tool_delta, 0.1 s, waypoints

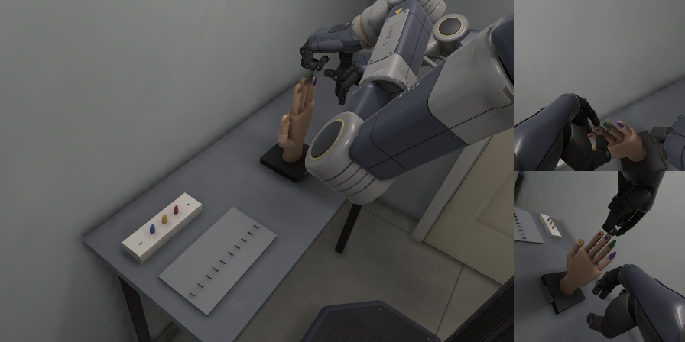R 262 483 753, -28 96 3, -96 -28 1, 30, tips 15 24 124, 24 69 125, 6 69 125, -10 40 66, -21 39 59. L 162 397 708, -8 99 12, 86 13 -50, 8, tips 18 -31 106, 17 -64 109, 7 -44 74, -10 -40 66, -22 -39 60. Base. Camera 650, 6 69 72, 100 -9 0

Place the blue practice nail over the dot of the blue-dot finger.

R500500499501499502501t500500500i500501500m500500500r500500500l501500500 L447508493501499501501t500500500i500500500m500500500r500501500l501500499 B501500500
